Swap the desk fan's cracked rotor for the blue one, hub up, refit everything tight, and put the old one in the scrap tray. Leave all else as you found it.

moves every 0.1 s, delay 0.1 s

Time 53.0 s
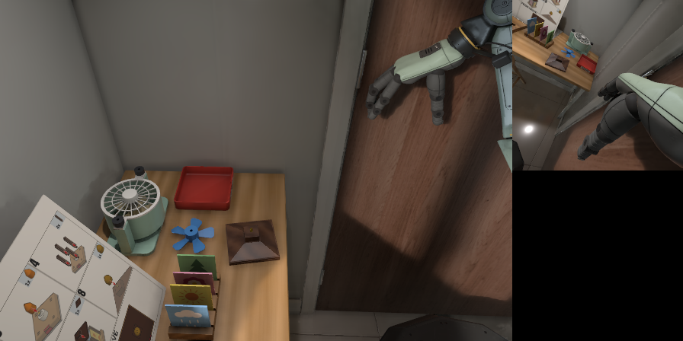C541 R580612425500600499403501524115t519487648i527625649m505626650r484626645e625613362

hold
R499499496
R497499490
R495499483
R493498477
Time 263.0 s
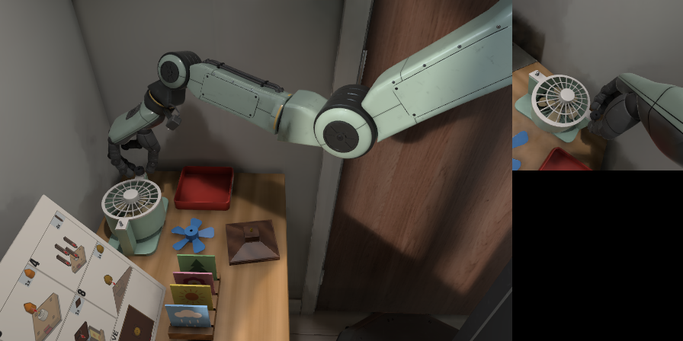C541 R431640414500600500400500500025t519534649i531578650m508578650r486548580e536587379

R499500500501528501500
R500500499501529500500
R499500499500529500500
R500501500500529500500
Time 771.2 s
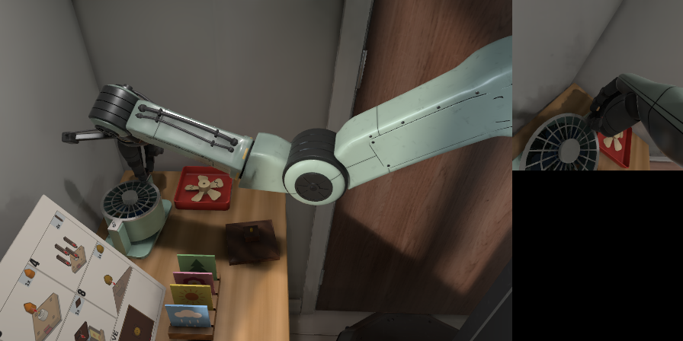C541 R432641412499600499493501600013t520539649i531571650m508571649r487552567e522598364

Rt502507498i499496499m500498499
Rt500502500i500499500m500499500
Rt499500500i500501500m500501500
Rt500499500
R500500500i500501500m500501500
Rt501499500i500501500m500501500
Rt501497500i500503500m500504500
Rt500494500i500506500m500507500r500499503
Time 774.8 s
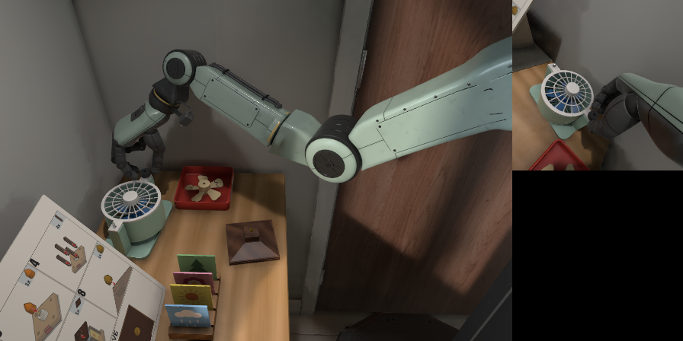C541 R433641414500600499402500480027t520533649i530579650m508579650r487548579e534603383

R501500495t500505499i501496500m500496500
R501500495t500506499m500495500
R501501496t499501499m500495500
Ri500497501m500495500
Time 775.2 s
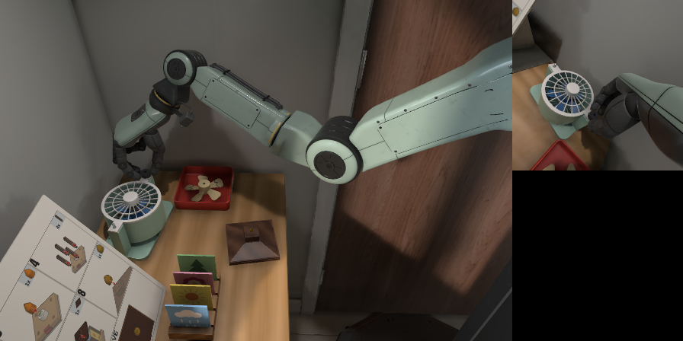C541 R434641413500600499402500480020t519536649i530575649m508575650r487548579e535604383

R500501497i500497501m500495500
Rt501500500i501496500m500495500
Rt501500500i501500500m500495500
Rm500495500
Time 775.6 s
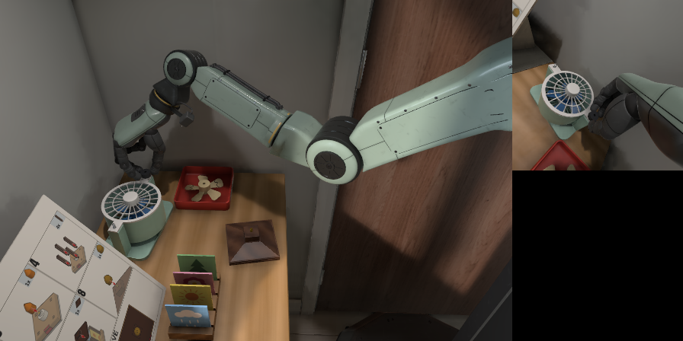C541 R434641413500600499402499480017t519534648i530572650m508569650r487548579e535604383

R501501497500503499500m500495500
R500501498500505499500i501500500m500498500
R500501498499507499500t501505499i500498499m500500499
R500501499499510499500t501509498i499497499m500498498r500500497
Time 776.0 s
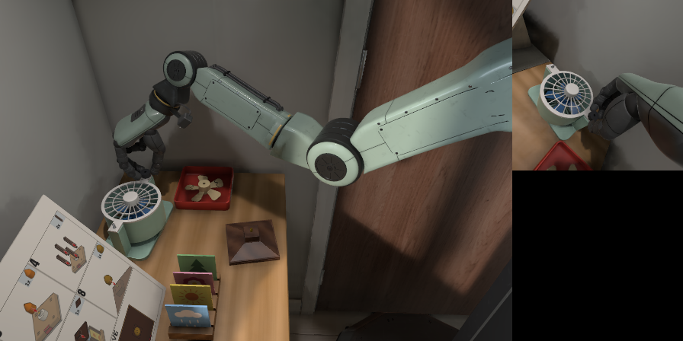C541 R434641413500600499401500485015t519534648i531572650m508565650r487548579e535605382

R500501499500511500500r500500496
R500500499500512500500
R500500499500512500500r500500497
R500500499500512500500t503507499m500496498r500500497
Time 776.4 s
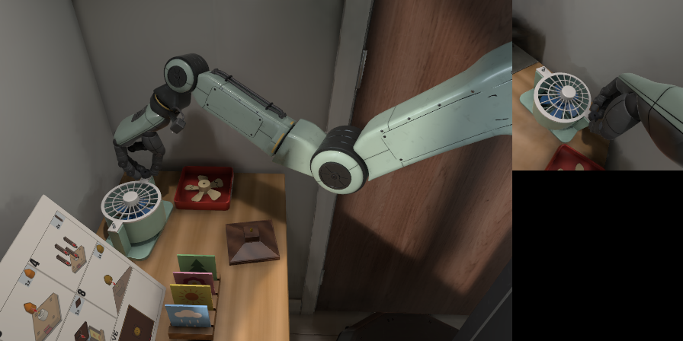C541 R434641413500600499400500502014t517535648i530571650m508566650r487548575e536607380

R500500499500511499500r500500497
R499501499500510499500t504507499r500501497
R500501499500508500500t505508499r500501497
R500500499500506500500
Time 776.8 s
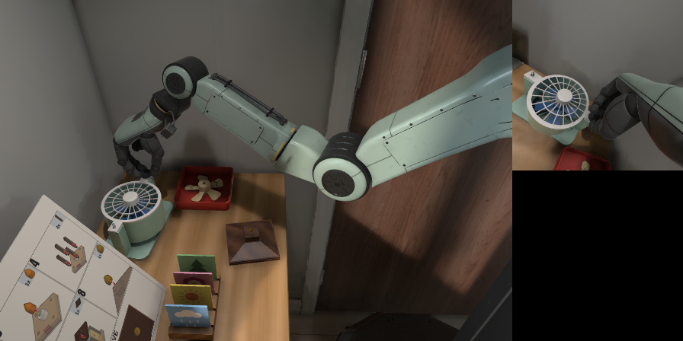C541 R434641413500600499402500517013t517535648i530571649m508565649r487549571e537609377

R499500499500504500500r500501497
hold
hold
Ri500497499m499498499r500502499
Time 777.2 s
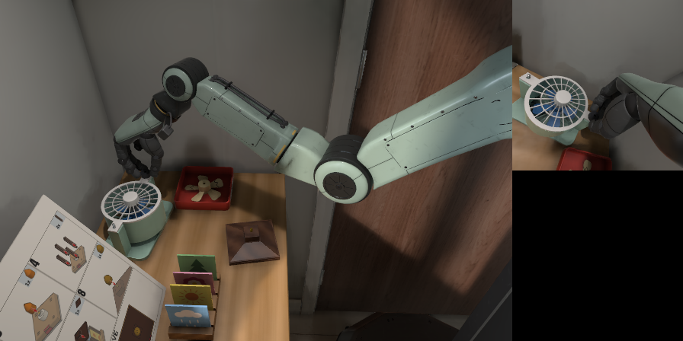C541 R434641413500600499402500522013t518536649i530572650m508565649r487550568e538609376

R499501498500503500500
R499501499500506500500
R500500499500508500500
R500500499500509500500
R499500499500510500500
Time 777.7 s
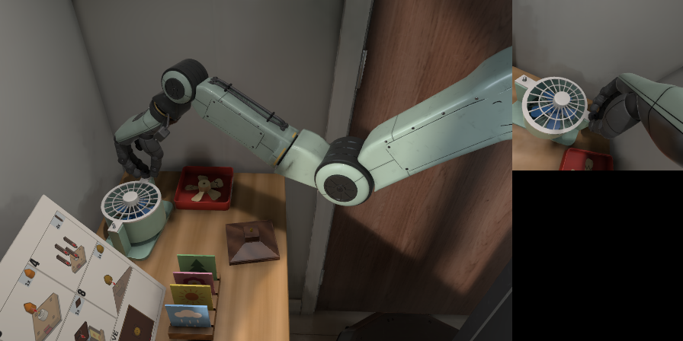C541 R434641413500600499404500529013t518536649i531572650m508565649r487552567e538610375

R499500499500511500500
R499500499500512500500
R499500499500512500500t505507498m500499500
R499500499500511500500
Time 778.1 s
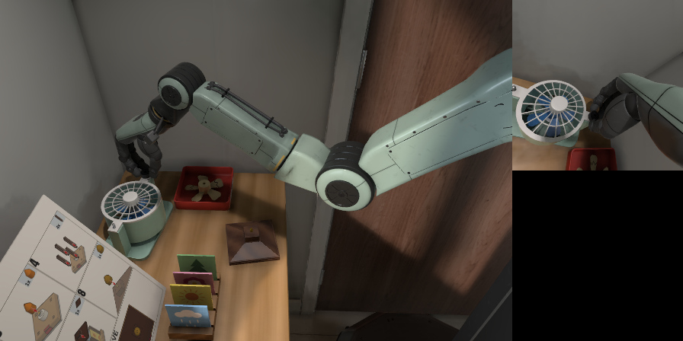C541 R434641413500600498410500544013t518536649i531572650m508565649r487552567e538611373

R499500499500510500500
R499500499500509500500
R499500499500507500500
hold
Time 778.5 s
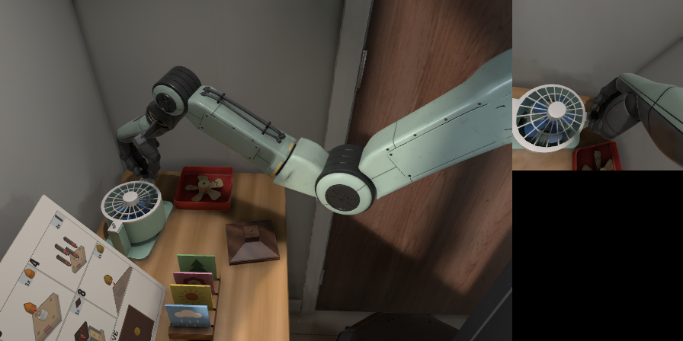C541 R434641413499600498418500557013t518536648i531571649m508565649r487552567e537611371

hold
hold
hold
hold
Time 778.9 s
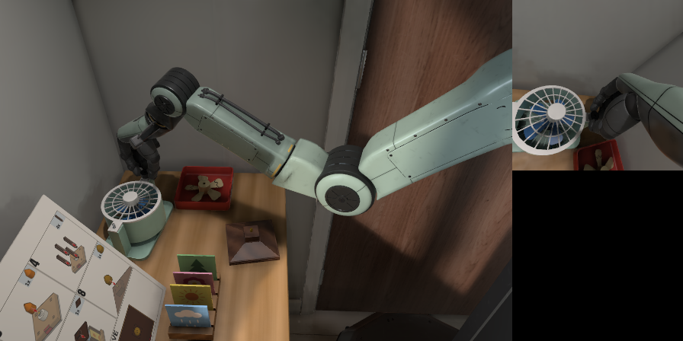C541 R434641413499600498419500559013t519536648i531571649m508565649r487552567e537611370

hold
hold
hold
hold
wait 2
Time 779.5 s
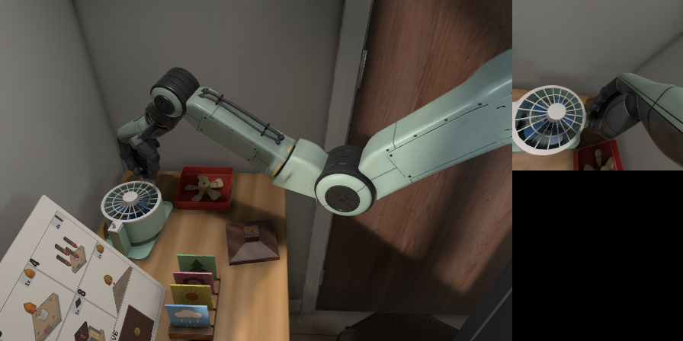C541 R434641413499600498419500559013t519536648i531571649m508565649r487552567e537611370

hold
hold
hold
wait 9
R499500500500503500500
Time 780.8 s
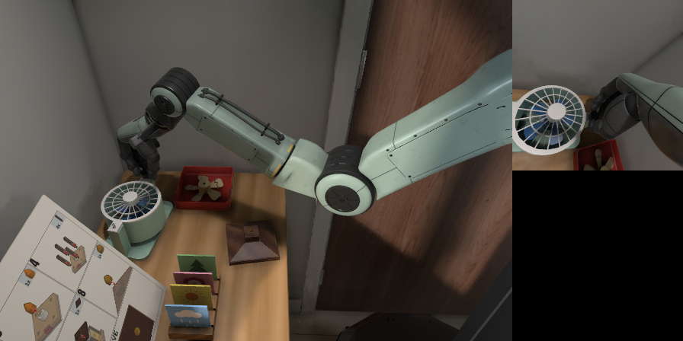C541 R434641413499600498419500559013t519536648i531571649m508565649r487552567e537611370

R500500500500507500500
R500500499500509500500
R499500499500509500500
R499500500500509500500
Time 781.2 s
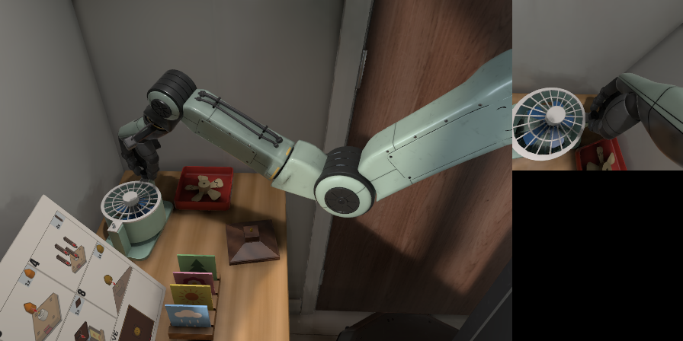C541 R434641413499600498426500567013t519536648i531571649m508565649r487552567e536611369

R500500500500510500500
R500500499500510500500
R499500499500509500500
R499500500500507500500
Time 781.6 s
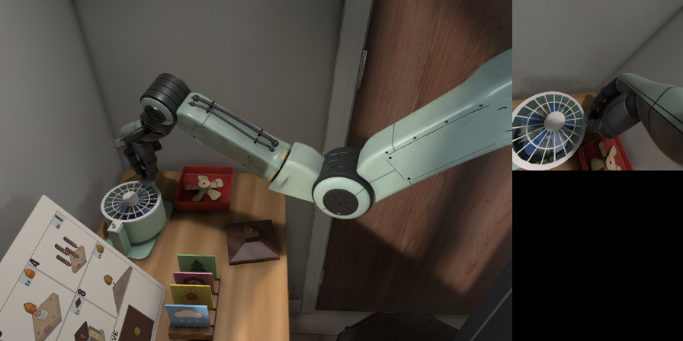C541 R434641412499600498436500577012t519537648i531571649m508565649r487552567e535610368

hold
Ri499496499
hold
hold
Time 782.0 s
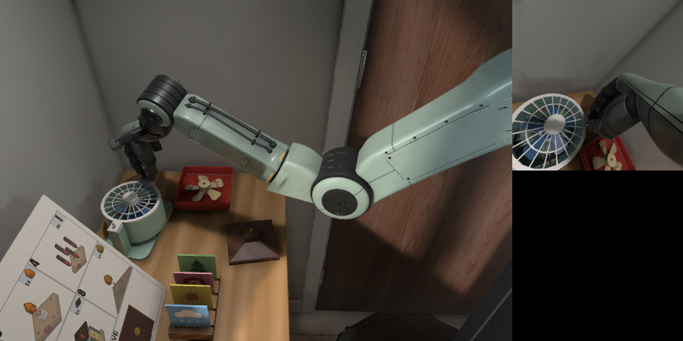C541 R434641413499600498439500579012t519537648i531571649m508565649r487552567e534610367

hold
hold
hold
hold
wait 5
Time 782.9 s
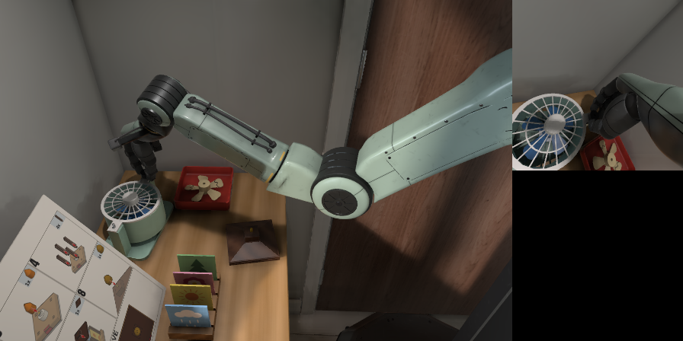C541 R434641413499600498439500579012t519536648i530571650m508564649r487552567e534610367

hold
R499500500500502500500
R499500500500506500500
R499500500500508500500
R499499499500509500500
R500499499500510500500
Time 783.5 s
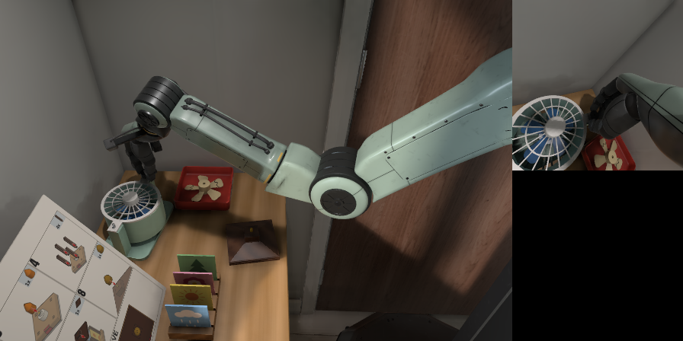C541 R434641412499600498445501583012t519536648i530571649m508564649r487552567e533609367

R499500500500509500500
R499500500501509500500
R500499500501510500500
R499500500500508499500
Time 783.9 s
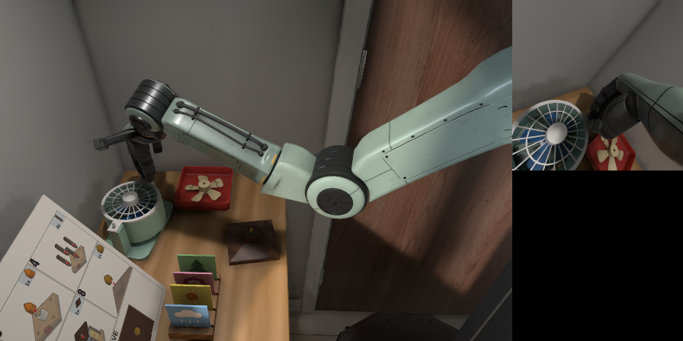C541 R434641412498600499457500590012t519537648i530571649m508564649r487552567e531608366

R499500500
R499499500500501500500
hold
hold
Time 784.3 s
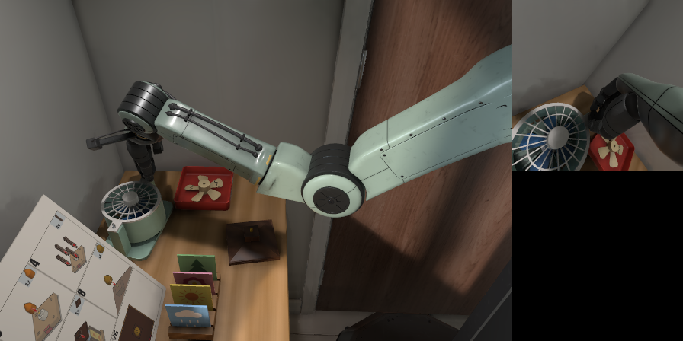C541 R434641412499600499463501593012t519537648i530571650m508564649r487552567e530606365

R500500500
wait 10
Rt502504499i500498499
Rt500501500i500499500
Rt500499500i500501500m500501500
hold
Rt501499500i500501500m500502500
Rt501498500i500502500m500502500
Rt501495500i500505500m500505500
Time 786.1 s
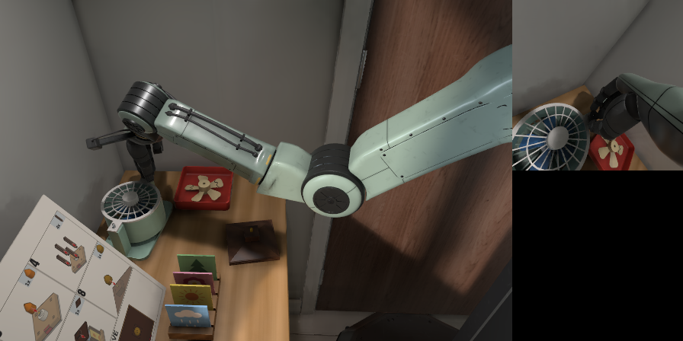C541 R434641412499600499463500593014t518535648i531572650m508566649r487552567e530606365

Rt502492500i500506500m500510500r500498505
Rt502492501m500512501r500497508
Rt503492501i500503500r500497508
Rt502494501r500499506
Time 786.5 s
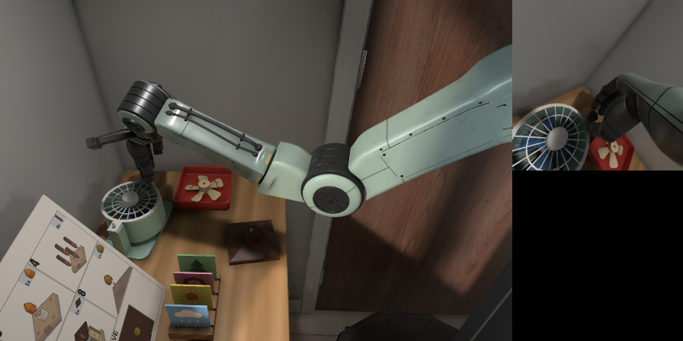C541 R434641413499600499463500593029t519529648i531578650m508577650r487549574e530606365

Rr500500504
Rr500500503
Rt500499501m501501500
hold
R500500499t500500501
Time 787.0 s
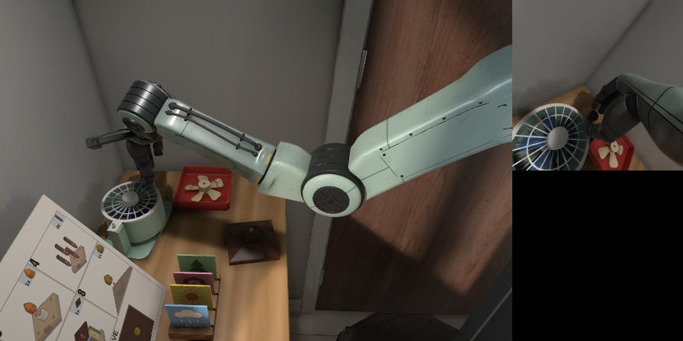C541 R434641412499600499463501593034t520527649i531580650m508579650r487549579e530606365

R499500497
R498499497t499500500
R499499498t499500500
Rt499502499
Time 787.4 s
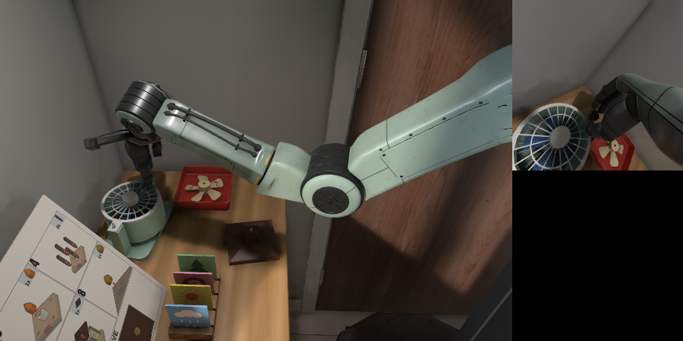C541 R434640411499600499463501593033t520527649i531580650m509580650r487548579e529606365

Rt500503499
Rt500504500
R500500500500496500500t500503500
R499500501500489500500t500503500
R500500501500481500500
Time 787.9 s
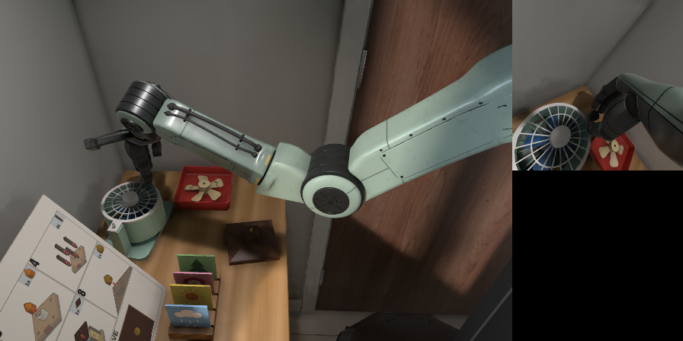C541 R434640411499600499461500592030t520531649i531580650m509580650r487548579e530606365

R501500500500474500500
R501500501500469501500
R501500500499467501500
R501500500499466500500
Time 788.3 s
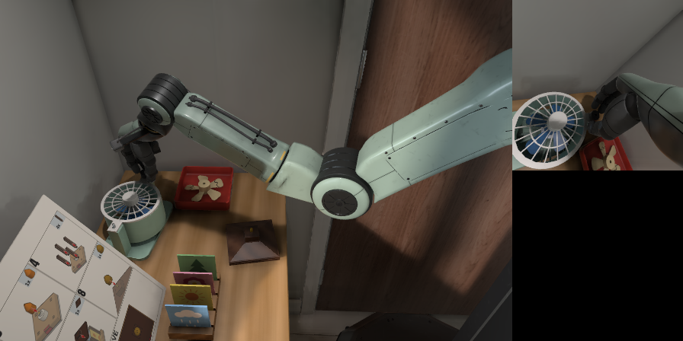C541 R434641412500600499430500571028t520532649i531580650m509580650r487548579e535610368

R501500501500465500500
R500499501500465501500
R500499501499467501500
R500500501499470500500
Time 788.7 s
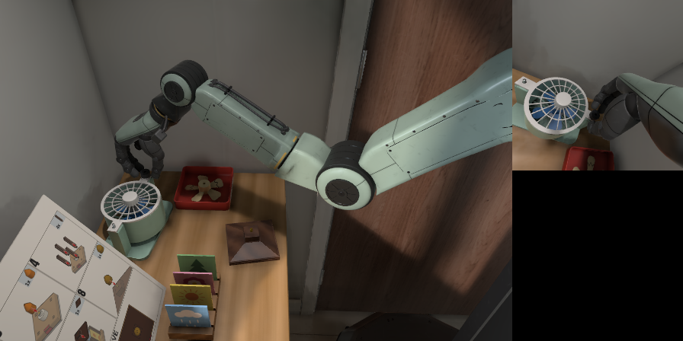C541 R435640412500600500403500526028t520533649i531580650m509580650r487548579e538610375

R500500501499475500500
R500499501499482500500
R500499500499491500500
hold
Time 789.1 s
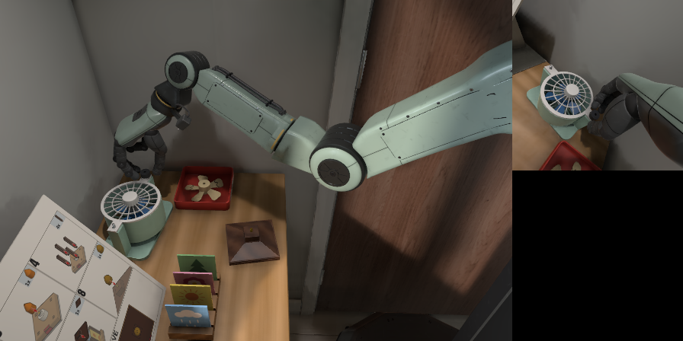C541 R435640413501600499401501488028t520533649i531580650m509580650r487548579e536606381

hold
Rm500499500
R499501499t500504500i500497500m500495500
Rt500505500i500496500
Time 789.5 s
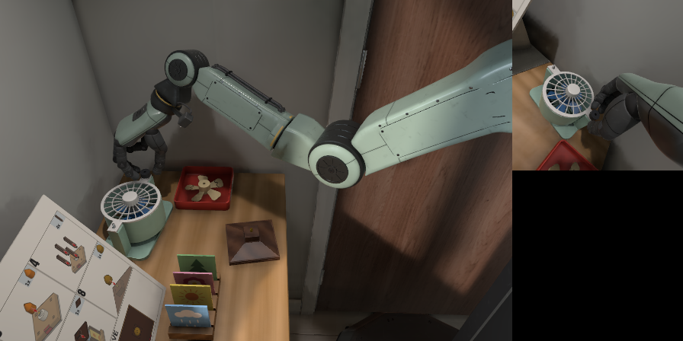C541 R435640413501600499401500486027t520533649i531579650m509579650r487548579e536605382

Ri500496500m500495500
Rt500504500i500496500m500494500
Rt500504500i500496500
Rt500502500i500496500m500499499
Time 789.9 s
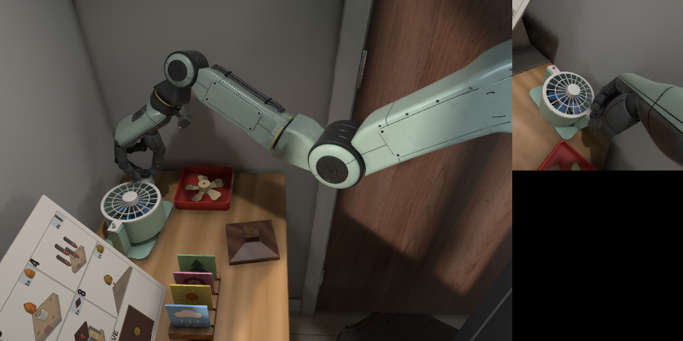C541 R434641412501600499401500486017t520538649i531574650m509573651r487548579e535605382

Rt499499500i500496500
Rt500504499i500499500m499496499
Rt500508498i499498499m499494499r500500498
Rt500509498r500500496
R500500500500503500500i499497499m500495498
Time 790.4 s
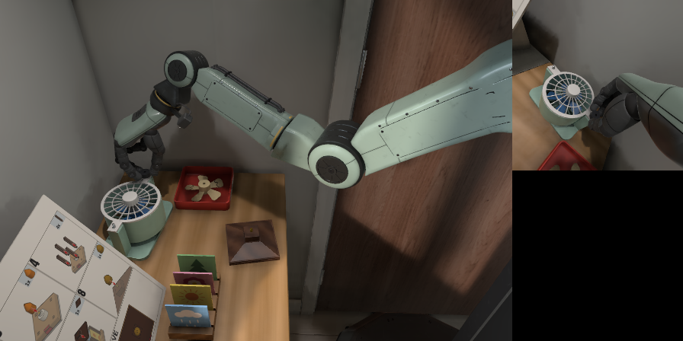C541 R434641412501600499401500486014t520539649i531573650m508572650r487549578e535605382

R500500500500506500500r500500496
R500500500500507500500r500500497
R500500500500507500500t501508498r500500497
R500500500500508500500r500501497
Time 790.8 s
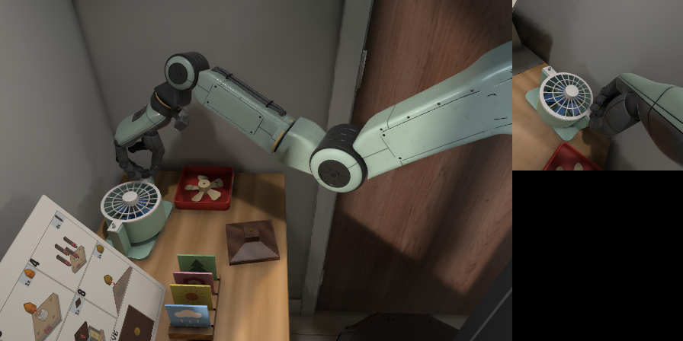C541 R434641412500600498400500495014t519539649i530572650m508571650r487549573e536606380

R500500500500507500500
R500500500500504500500r500501497
hold
hold
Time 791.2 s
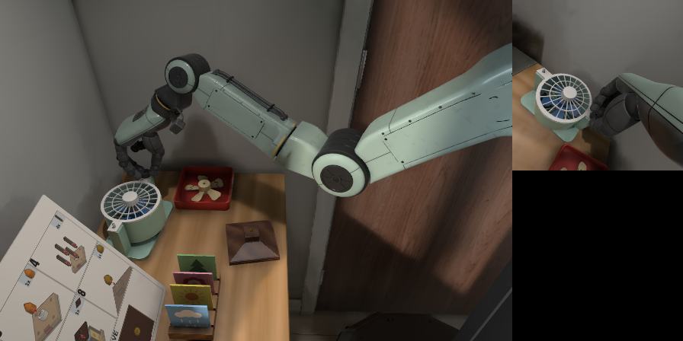C541 R434641412500600498400500503013t519539649i531572650m508571650r487550570e537608379

Rt503510497i499496499m500495498r500501498
Rt503511497m500494498
Rr499502499
hold
hold
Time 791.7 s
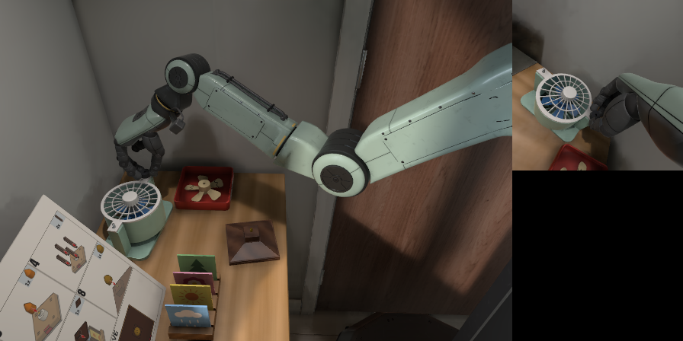C541 R434641412500600498400500503013t519540649i531572650m508571650r486551568e537608379

hold
Rt502507498i500497499m499496498
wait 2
Rt502508498i499497499
hold
R500499500500503500500
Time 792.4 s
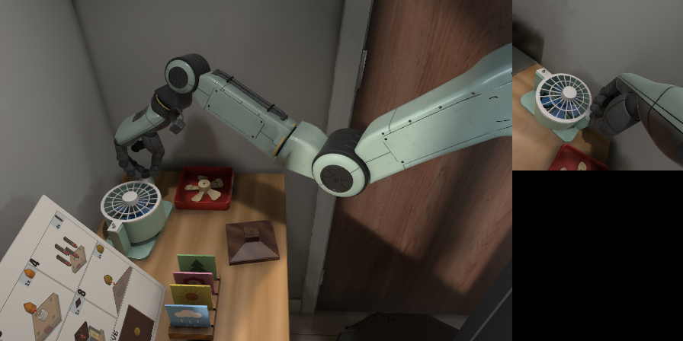C541 R434641412500600498400500503013t519539649i531572650m508571650r486552568e537608379

R500499500500506500500
R500500500501507500500
R500500500501508500500
R500499500500508500500
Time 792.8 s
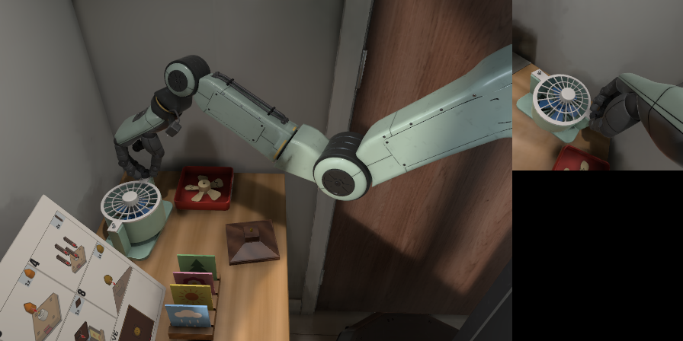C541 R434641412500600499401500512013t519539649i531572650m508571650r486552568e537609378

R500500500500507500500
R500500500500505500500
Rt504509498i499496499
Rt504510498m500496499
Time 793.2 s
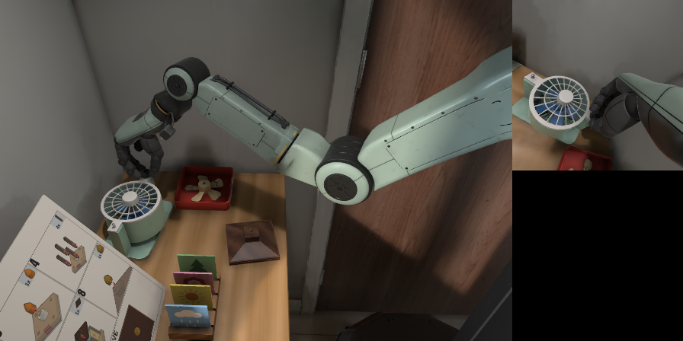C541 R434641412500600498402500520013t518539648i531572650m508571650r486552568e538610376

Rt504511497
Ri499495498
hold
Rm500495498
